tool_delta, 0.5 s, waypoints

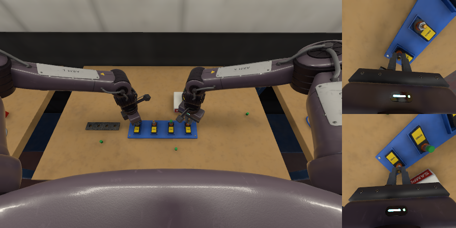R 91 631 326, 1 100 0, -82 1 57, 13. L -179 640 327, 0 100 0, 47 0 -88, 13. Base. Head 0 60. Camera 702, 0 86 50, 100 0 0

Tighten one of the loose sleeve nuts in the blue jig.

R501501509500500512487 L500500501500500622487 B500500500 E501500
